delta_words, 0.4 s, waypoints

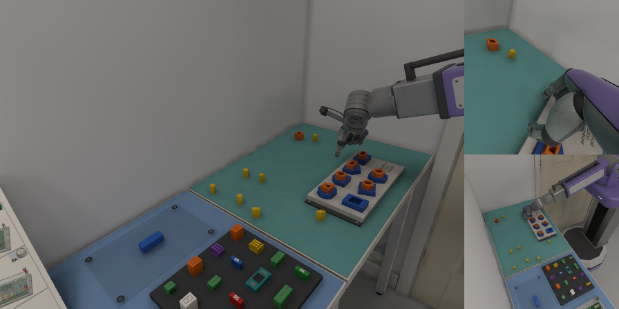R 325 461 850, -18 98 13, 55 0 83, 22, tips 15 23 122, 15 86 123, 7 34 78, -8 29 71, -18 30 63. Base. Camera 1272, -3 47 88, 100 6 0

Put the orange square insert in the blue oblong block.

R left 41 down 3 away 121 tipnear 2 ccw 27 tipright 6 open 5t500494500i500495500m500502508r500502506l500502506 B500500500
